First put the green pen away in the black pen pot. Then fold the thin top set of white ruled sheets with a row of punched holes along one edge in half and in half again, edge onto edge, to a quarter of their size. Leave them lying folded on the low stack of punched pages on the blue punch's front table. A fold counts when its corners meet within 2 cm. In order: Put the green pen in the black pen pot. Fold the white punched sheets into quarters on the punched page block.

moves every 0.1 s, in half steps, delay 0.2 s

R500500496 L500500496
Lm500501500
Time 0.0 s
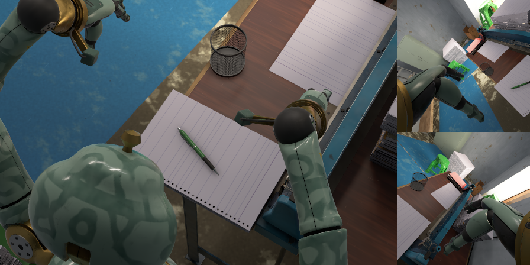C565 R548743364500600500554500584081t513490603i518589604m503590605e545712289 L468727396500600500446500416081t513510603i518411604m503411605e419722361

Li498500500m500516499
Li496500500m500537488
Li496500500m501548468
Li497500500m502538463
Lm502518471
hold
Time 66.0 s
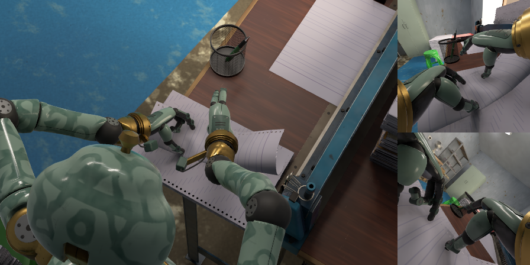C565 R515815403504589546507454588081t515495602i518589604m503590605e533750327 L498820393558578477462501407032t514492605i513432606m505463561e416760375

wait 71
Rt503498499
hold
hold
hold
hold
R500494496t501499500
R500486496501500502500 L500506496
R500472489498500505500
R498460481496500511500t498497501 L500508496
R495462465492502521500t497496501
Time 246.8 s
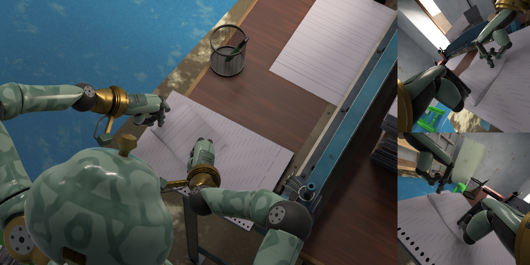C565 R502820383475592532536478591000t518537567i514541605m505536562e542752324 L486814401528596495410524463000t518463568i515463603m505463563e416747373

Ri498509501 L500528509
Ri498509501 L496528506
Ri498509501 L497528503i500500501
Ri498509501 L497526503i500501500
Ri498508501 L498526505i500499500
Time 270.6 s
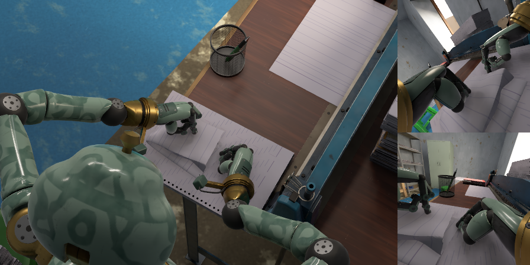C565 R519821385459573554566483573000t518537567i516533601m505536562e558768312 L502816396541591491418533453000t518463568i515462604m505463563e420756376

L506466484
L509474472i500499501
Ri499503501 L513484459i500499501
L515492456
Ri499504501 L516496458
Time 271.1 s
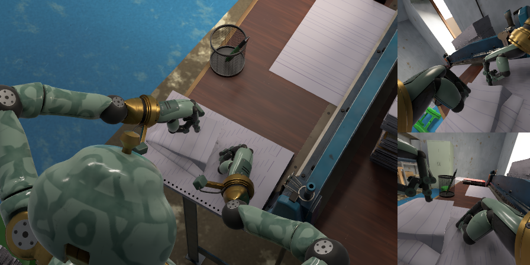C565 R519821385459573554566483573000t518537567i516533602m505536562e558768312 L504808391541591492418532453000t518463568i515461604m505463563e421749375

Ri499505502 L513500466e506510504
L507500477
L501500488
L500500496
L501500497
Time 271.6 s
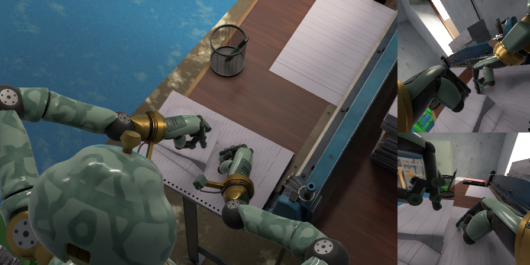C565 R519821385459573554566483573000t518537567i516533601m505536562e558768312 L507807383541591492418532453000t518463568i515461604m505463563e421750376

hold
Ri499504502
L501506497
L501512497
L501520497
Ri499503502 L500526496
L499526494
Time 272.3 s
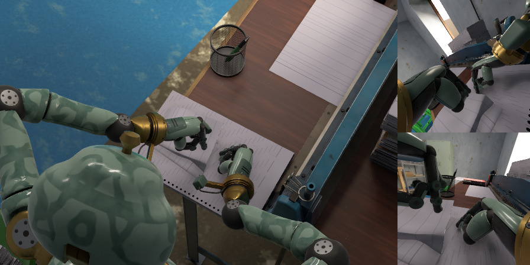C565 R519821385459573554566483573000t518537567i516533601m505536562e558768312 L507809383541591491418532453000t518463568i515461604m505463563e422752376

L499524494
Ri499505502 L499522492
Ri498506502 L499516492
Ri498507502 L498510490
Ri498507502 L497506488
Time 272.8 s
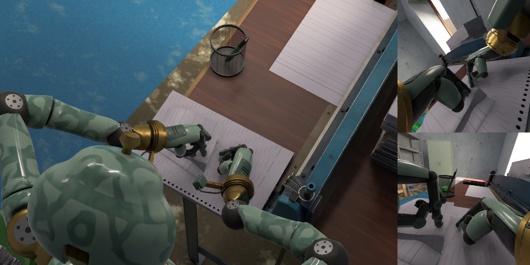C565 R519821385459573554566483573000t518537568i515534602m505536562e558768312 L507816382541591491418532453000t518463568i515461604m505463563e422758377

Ri498508502 L496504486i499498501
Ri498508502 L496504486
Ri498509502 L495504489
Ri498509502 L495504489
Ri498509502 L497504488
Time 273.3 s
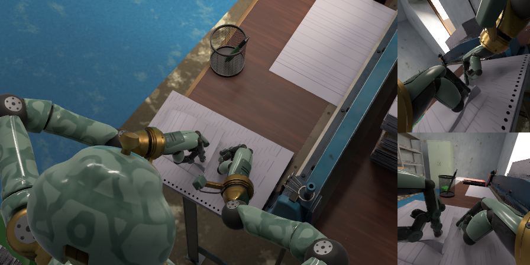C565 R519821385459573554566483573000t518536568i515536603m505536562e558768312 L506817379541591492418533453000t518463568i514459605m505463563e420760376

Ri498510502 L498502490
L499502492i500502499
Ri497510502 Li500503499
Ri497511502
Li501504499
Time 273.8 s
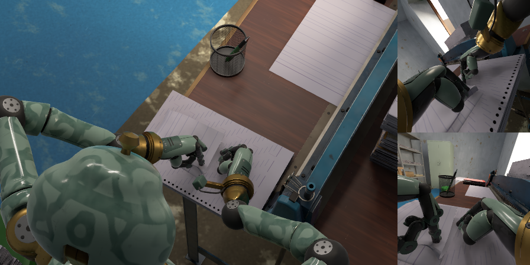C565 R519821385459573554566483573000t518537568i515537604m505536562e558768312 L505818377541591491418533453000t518463568i514457605m505463563e420760376

Ri498509502
Ri498509502 Li501505498
Ri498510502
hold
L498500496
L497502493
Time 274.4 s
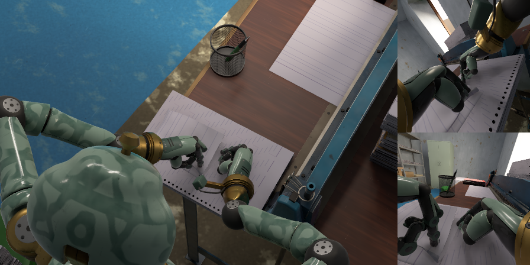C565 R519821385459573554566483573000t518537567i515538604m505536562e558768312 L505818377541591491418533453000t518463568i515461604m505463563e420760376

Ri497511503 L497502493
L497502493
Ri497511503 L498502490
Ri497511502 L497502488
L496500491
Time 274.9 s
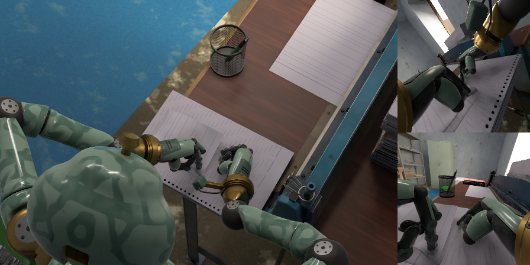C565 R519821385459573554566483573000t518537567i514540605m505536562e558768312 L504818375541591492418533453000t518463568i515461604m505463563e419761376

L497502493
L497502493
Li500501499
L500500496
Li500501499
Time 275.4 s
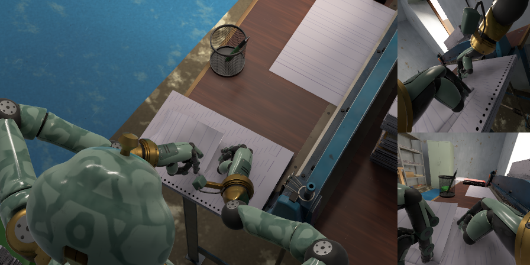C565 R519821385459573554566483573000t518537567i514541605m505536562e558768312 L503818374541591491418533453000t518463568i515462604m505463563e418761375

hold
Li499498502
Ri498508502
hold
hold
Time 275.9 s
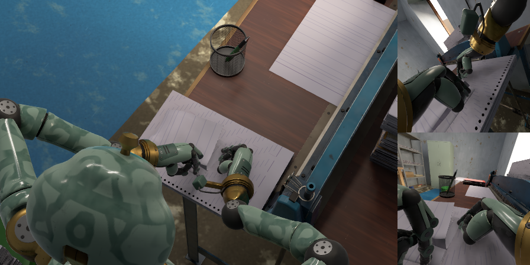C565 R519821385459573554566483573000t518537567i514542605m505536562e558768312 L503818373541591491418532453000t518463568i515460604m505463563e418761376

Ri498506501
Ri498506501
hold
Ri498508502 L499496498
Ri499504501 L497488497
L497476497
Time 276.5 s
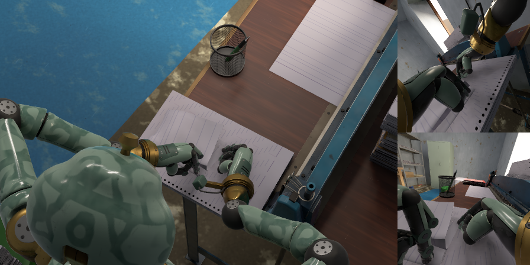C565 R519821385459573555566483573000t518537567i514543605m505536562e558768312 L503818373541591491418532453000t518463568i514460604m505463563e418761375

L499466503
Ri499503501 L506464515
Ri499503501 L513470525
L517486534
Ri499502500 L518504536
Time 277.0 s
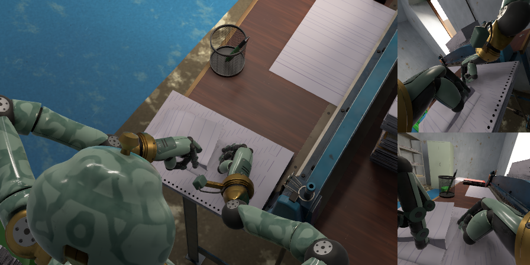C565 R519821385459573555566483573000t518537567i514543605m505536562e558768312 L503810376541591491418532454000t518463568i514460604m505463563e418753375

Ri499501500 L515518524
Ri499500500 L509526511
Ri500499500 L503524503500498500500
Ri500498500 L500520496
Ri500498499 L498516490
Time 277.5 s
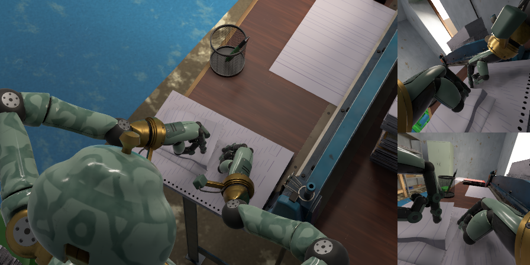C565 R519821385459573555566483573000t518537567i514542604m505536562e558768312 L507814383541591491418532453000t518463568i514460604m505463563e421756377

Ri500497499 L495514489
Ri500496498 L497510488
L496506486
Ri501495498 L495504485
Ri500498499 L496504486
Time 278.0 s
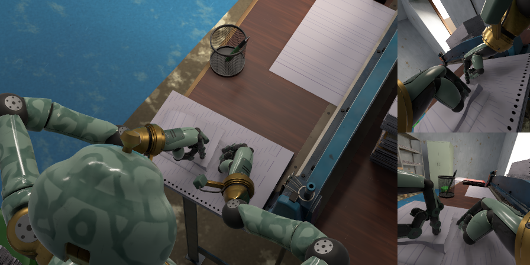C565 R519821385460573555567483573000t518537567i515540604m505536562e558768312 L506817381541591491418532453000t518463568i514460605m505463563e420759376

Ri500497499 L494504487
Ri500497499 L495506489e492514497
Ri500496499 L495506489e495512498
Ri501495498 L497506488
Ri501495497 L498506490
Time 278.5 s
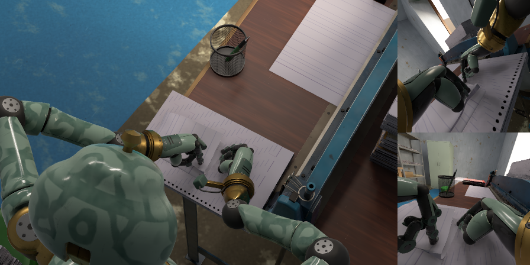C565 R519821385459573555567483573000t518537567i515537603m505536562e558768312 L504819378541591491418532453000t518463568i514459605m505463563e418762376

Ri501497498 L497508493
Ri500499499 L498512495i500501500
L498514495
L498516495
L500518496
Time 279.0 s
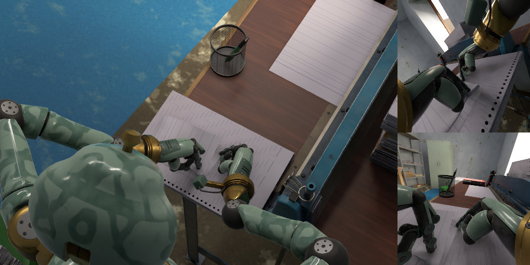C565 R519821385459573554566483573000t518537567i516533601m505536562e558768312 L504820377541591492418533453000t518463568i514459605m505463563e418763375

hold
L501520497
Ri500498499 Li501503499
hold
hold
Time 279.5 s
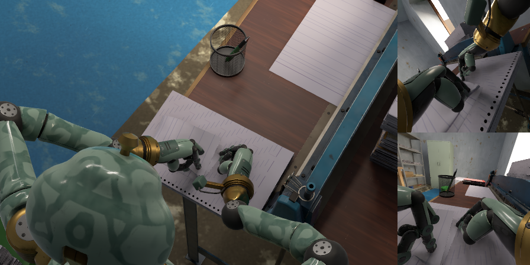C565 R519821385459573554566483573000t518537567i516534601m505536562e558768313 L503820376542591492418533453000t518463568i514459605m505463563e418764375

Ri500498499
Li500502499
Ri500498499
Li500501500
Li499500500
hold
L500516496i500502499
L500514496
L501506497
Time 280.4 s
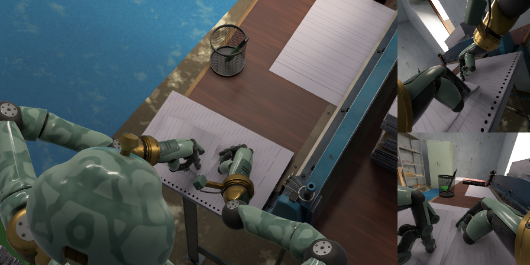C565 R519821385459573554566483573000t518537567i516533601m505536562e558768313 L504820377542591492418533453000t518463568i514459605m505463563e418763375

L498496496
L498480496i500502500
L499466498
L499458498
Ri500501501 L501456502i499498501
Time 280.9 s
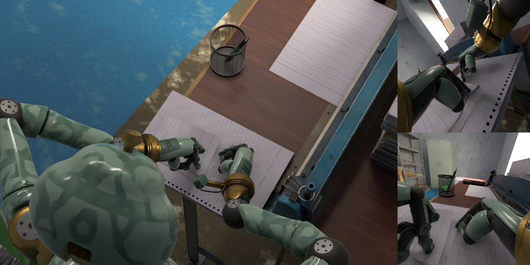C565 R519822385459574554567483573000t518537567i516530600m505536562e558768312 L504817377541591491418532453000t518463568i515462604m505463563e418759375

L506464508
Ri500501501 L508476512
L506488513
L504496509i500499500
Ri500501500
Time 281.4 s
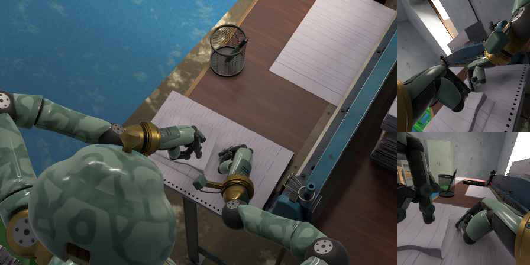C565 R519822385459574554566483573000t518537567i516531600m505536562e558768312 L505808379541591491418532453000t518463568i515460604m505463563e418752375

L500500500
Ri499502501
Ri499503501
Ri499503502
R498502496
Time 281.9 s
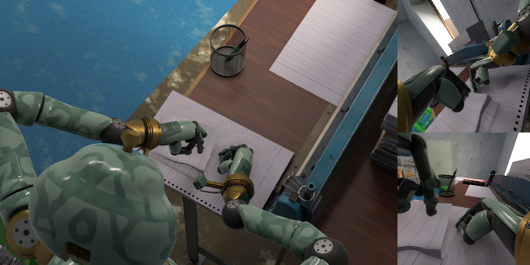C565 R519822385459574554566483573000t518537567i516531600m505536562e558768312 L505808381541591491418532453000t518463568i515460604m505463563e418752375

Ri499503502
R498500495i499503501
R496498495
R496496495i499503501
R494494492502500499500
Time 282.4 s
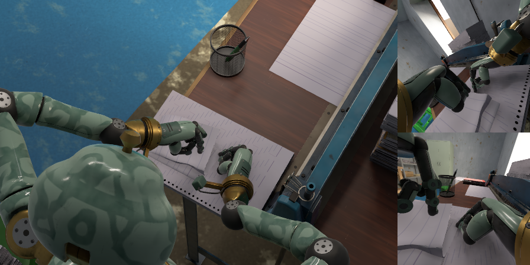C565 R518821384459574554566483573000t518537567i516534601m505536562e558768313 L505808381541591491418532453000t518463568i515460604m505463563e418752375

R495492489i499502501
R495492489i499503502
R496492491i499504502
R495494494
R496496495
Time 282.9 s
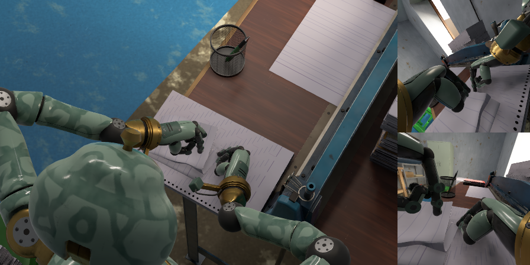C565 R517819383460573555566483573000t518537567i515539604m505536562e558767312 L505808381541591491418532453000t518463568i515460604m505463563e418752375

Ri500501500
R500498496
hold
hold
Ri500501501
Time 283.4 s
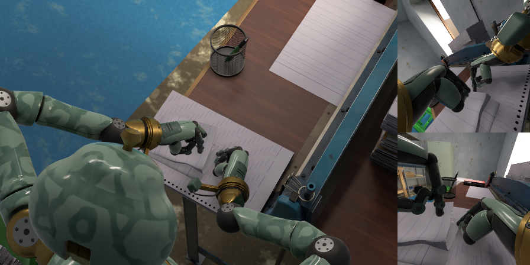C565 R516819382460573555566483573000t518537567i515538604m505536562e558766312 L505808381541591491418532453000t518463568i515460604m505463563e418752375

R499500498 L501502497
R499500498501500502500 L503504497
R498500496i500501500 L505506496
R498502496 L506508493
R497504497 L506510493502502499500
R497504497 L506510495
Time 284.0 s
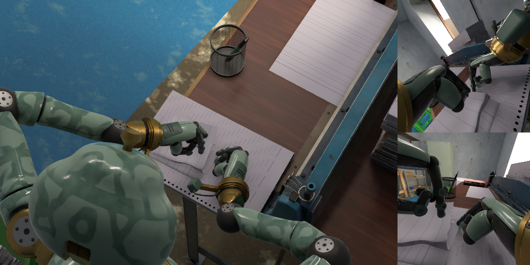C565 R516819383459573555567483573000t518537567i515539604m505536562e558767313 L506809380541591491418532453000t518463568i515460604m505463563e419753376

R498506496 L506510495
R499508498 L505510496
R501508497 L503508497
R500508496 L502506495
R500508496 L500504496
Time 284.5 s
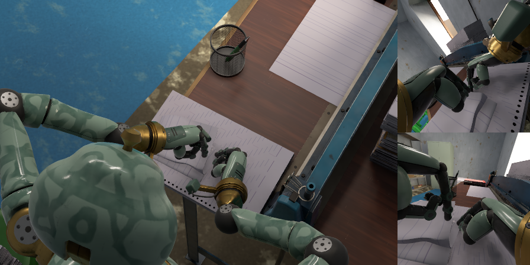C565 R515821383459573555567483573000t518537567i515540604m505536562e557768313 L507812380541591491418533454000t518463568i515460604m505463563e421756376

R501508497500500500500i499500500 L501504497
hold
hold
hold
L501502497
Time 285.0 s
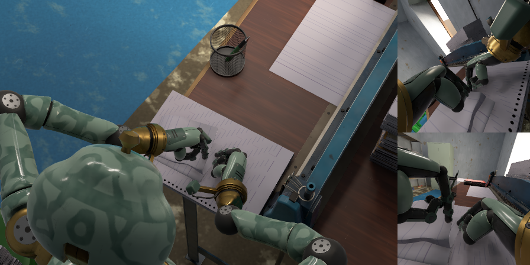C565 R516821383459572556567482572000t518537567i515539604m505536562e557769313 L507813379541591491418533454000t518463568i515460604m505463563e421756377

L501504497
L501508497
L500512496
L499514494
L499516494
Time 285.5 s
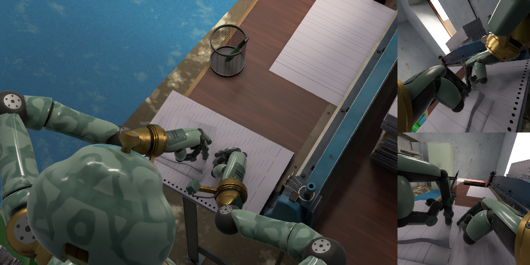C565 R516821383459572556567482572000t518537567i515539604m505536562e557769313 L507814379541591492418533454000t518463568i515460604m505463563e421758377

L499512492
Ri500500499 L497510488
Ri500499499 L494506487
Ri500498499 L494504487
Ri500498499 L496504486i500501500
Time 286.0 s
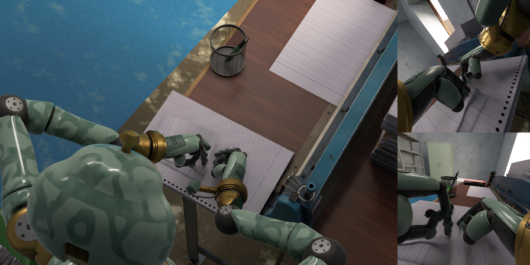C565 R516821383459572556567482572000t518537567i515538603m505536562e557769313 L506817377541591492418533454000t518463568i514459604m505463563e421761376

Ri500496499 L496504486
Ri501496498 L496504486
R498508495i501495498 L496504486i500502499
Ri501496498 L495504489
R498506496i500497499 L495502489
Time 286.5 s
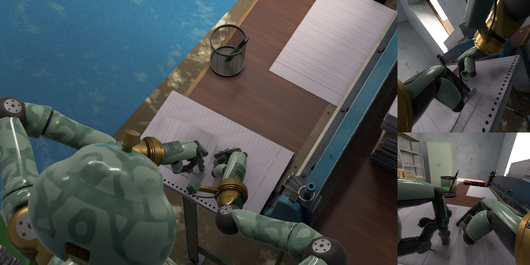C565 R516821383459572555567482572000t518537567i516534601m505536562e557769313 L505819374541591492418533454000t518463568i514460605m505463563e419762376

L494502487i500502499
L494502487i500503499
L495502489e497510497
L498500490
Ri500501500 L499500492i500502499
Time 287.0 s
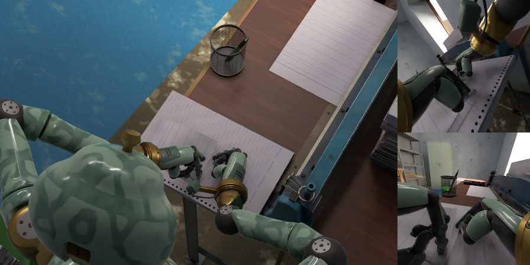C565 R516821383459573555567483572000t518537567i516530600m505536562e557769313 L504819372541591492418533454000t518463568i515461604m505463563e418763375

L499500494i500501499
Ri499502501
Ri499503502
hold
Li500502499
Ri499503501 L499502498i501504499
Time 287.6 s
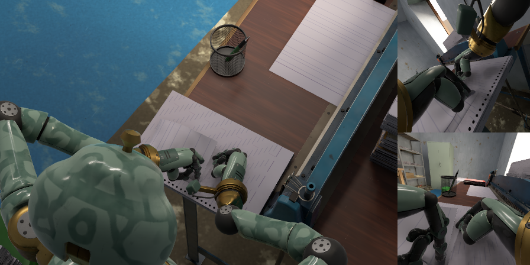C565 R516821383459573555567483572000t518537567i516531600m505536562e557769313 L503819371541591492418533454000t518463568i515461603m505463563e417764375

Li501505498
Ri499504502 L501504497i501505498
L500506496i501505497
L498508495
L496510495i501504498
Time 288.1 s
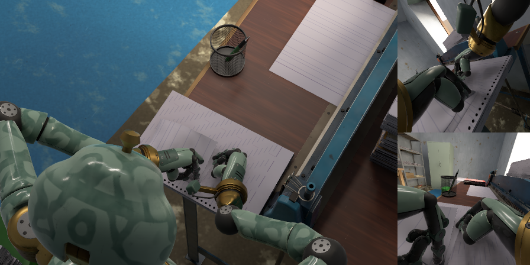C565 R516821383459573555567483572000t518537567i516531600m505536562e557769313 L503820371541591492418533454000t518463568i515464602m505463563e417764375

Ri499504502 L498512496i500505498
Ri499505502 L498516496499498503500
L498518496i501507497
hold
Li502508496
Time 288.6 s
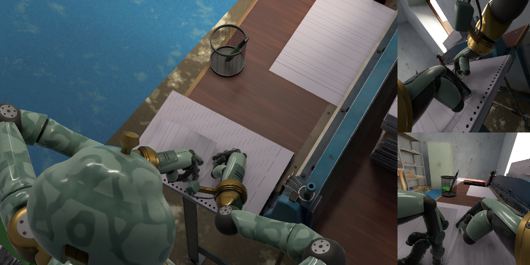C565 R515821382459572555567483572000t518537567i516532601m505536562e557769313 L503820371541591492418533453000t518463568i515464603m505463563e417765375

Li502507496
Ri499503502
L497516497
Ri499503502 L497512497
L497502497
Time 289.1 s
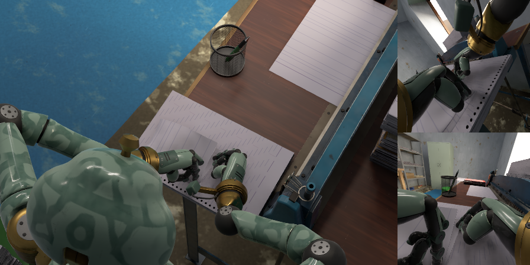C565 R516821382459572555567483572000t518537567i516532600m505536562e557769313 L503820371541591492418533453000t518463568i515465602m505463563e418765375

L497490497
L499472498i502507497
Ri499505502 L500458500
Ri499506502 L504458505i500501500
L507462510i499495503
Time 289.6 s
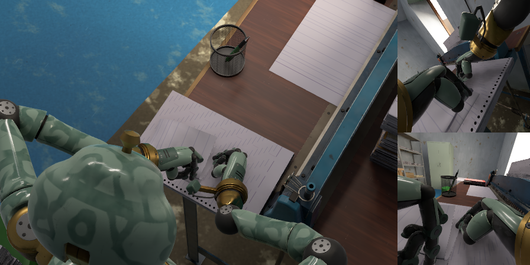C565 R516821383459573555567483572000t518537567i516531600m505536562e557769313 L503815371540591492418532453000t518463568i516470600m505463563e417760375

Ri499505503 L509472516i499494503
Ri499504503 L511484519i499494503
Ri499503502 L510492517
L506498515i499498501
hold
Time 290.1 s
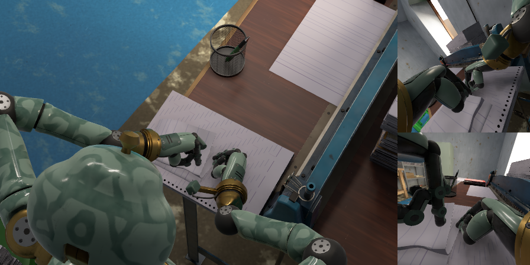C565 R516821382459573555567483572000t518537567i516532601m505536562e557769313 L505808376540591492418532453000t518463568i515462604m505463563e418754375

Ri499504502 Li500498501
hold
hold
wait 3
L502506499
L503512503
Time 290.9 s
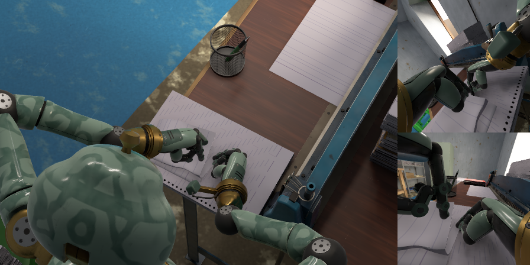C565 R516821383459573555567483572000t518537567i516532600m505536562e557769313 L505808377540591492418532453000t518463568i515460605m505463563e418754375

L504518505500502500500
L504522505
L503526501
L502526499
L501522497
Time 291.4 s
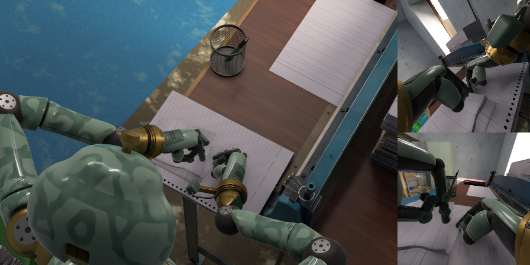C565 R516821383459573555567483572000t518537567i516532600m505536562e557769313 L506813378540591491417532454000t518463568i515460605m505463563e420758376

L499518494501500497500
L499516492
L499514492
L498510490i499500500
Ri499503502 L498508490
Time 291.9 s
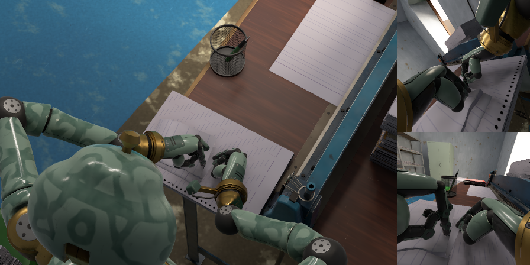C565 R516821383459573555567483572000t518537567i516532600m505536562e557769313 L506818377542591491418533454000t518463568i515460605m505463563e420763376

L498508490
L499506487
L497504488
Ri499504502 L495502489
L497502488
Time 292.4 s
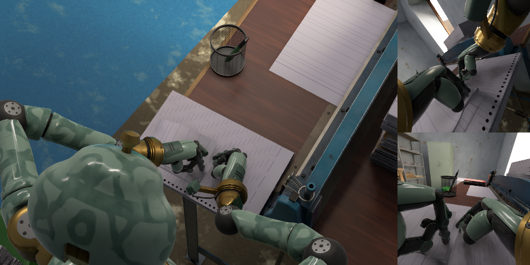C565 R516821383459573555567483572000t518537567i516531601m505536562e557769313 L505820375542591492418534454000t518463568i514459605m505463563e419764376

Ri499505502 L497502488
L497502488i500503499
Ri499506502 L497502488
L495502489i501504499
L494502487i501505498
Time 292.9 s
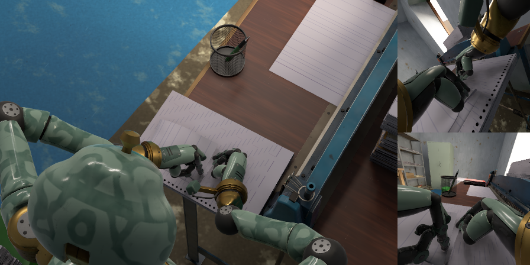C565 R516821383459573555567483572000t518537567i516531600m505536562e557769313 L504820373542591492418534454000t518463568i514457605m505463563e418765375

L495502489
L498504490i501506498
Ri499504502 L499502494
Ri499503502 L499502494
hold
